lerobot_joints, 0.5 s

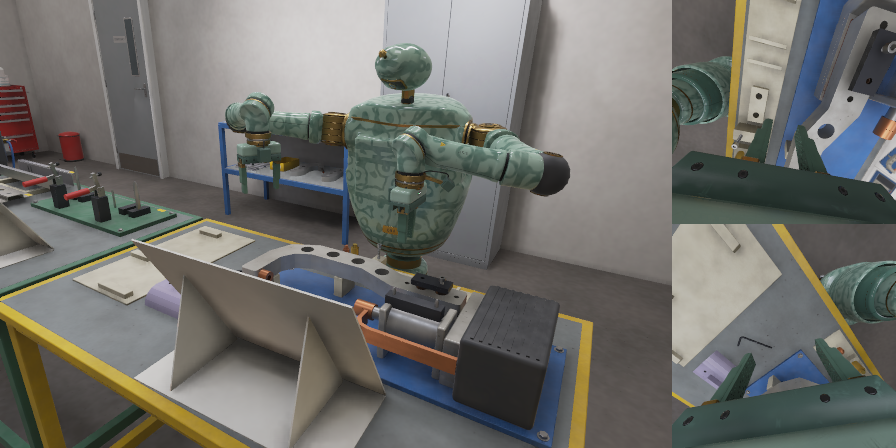R joints 110 66 -85 120 145 -125 39, 418 -301 206, 0 0 -100, -87 50 0, 84. L joints 97 37 -80 115 133 -122 26, 440 136 157, 2 1 -100, 100 -6 1, 32. Torso joints 281. Base. Camera 1356 419 545, -83 -43 -36, -46 89 2
{"right_j1.pos": 109.9, "right_j2.pos": 66.1, "right_j3.pos": -84.8, "right_j4.pos": 119.6, "right_j5.pos": 144.7, "right_j6.pos": -125.1, "right_j7.pos": 38.6, "right_grip.pos": 76, "left_j1.pos": 97.4, "left_j2.pos": 37.0, "left_j3.pos": -80.0, "left_j4.pos": 114.7, "left_j5.pos": 133.2, "left_j6.pos": -122.4, "left_j7.pos": 26.4, "left_grip.pos": 29, "t1.pos": 281.1, "forward.pos": 0.0, "left.pos": 0.0, "turn_left.pos": 0.0}

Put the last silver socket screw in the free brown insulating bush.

{"right_j1.pos": 109.4, "right_j2.pos": 66.0, "right_j3.pos": -84.8, "right_j4.pos": 119.6, "right_j5.pos": 144.2, "right_j6.pos": -124.8, "right_j7.pos": 38.4, "right_grip.pos": 76, "left_j1.pos": 97.9, "left_j2.pos": 23.1, "left_j3.pos": -85.0, "left_j4.pos": 123.0, "left_j5.pos": 129.2, "left_j6.pos": -116.1, "left_j7.pos": 45.1, "left_grip.pos": 29, "t1.pos": 283.1, "forward.pos": 0.0, "left.pos": -0.1, "turn_left.pos": 0.0}
